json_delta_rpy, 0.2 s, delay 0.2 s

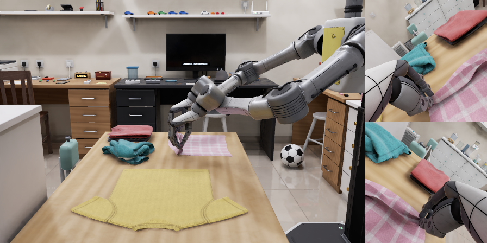R 749 -119 797, 5 0 -100, 100 1 5, 0, tips 18 46 133, 24 60 135, 7 61 135, -11 58 132. L 729 121 799, 5 0 -100, -100 -1 -5, 0, tips 18 -45 133, 24 -59 135, 6 -59 134, -12 -55 131. Base. Camera 679 1485 1222, 3 -97 -24, -100 -3 0

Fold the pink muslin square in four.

{"right": {"position": {"x": -0.3, "y": 0.4, "z": 0.2}}, "left": {"index": {"index_x": 0.3, "index_y": 1.7, "index_z": -0.6}, "ring": {"ring_x": 0.2, "ring_y": 1.6, "ring_z": 0.0}}}
